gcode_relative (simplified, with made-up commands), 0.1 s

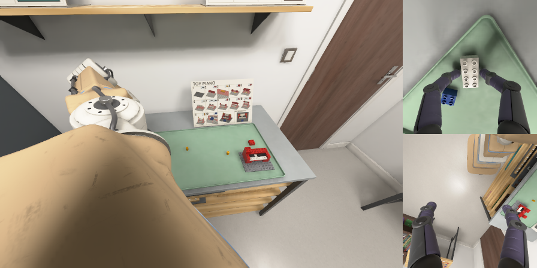R 282 -200 456, 0 0 -100, 0 100 0, 126, tips 0 -74 146, 0 74 147. L 54 714 23, 0 0 -100, 90 43 0, 37, tips 0 27 146, 0 -26 147. Base. Head 58 46. Camera 57 71 651, 37 59 -72, 84 -54 0

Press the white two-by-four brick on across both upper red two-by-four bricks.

T2 G91 G1 X0.0 Y0.0 Z0.0 A0.0 B0.0 C0.0 S27.7
T2 M100 (thumb) 0.0 -2.0 0.0
T2 M100 (index) 0.0 2.5 0.0
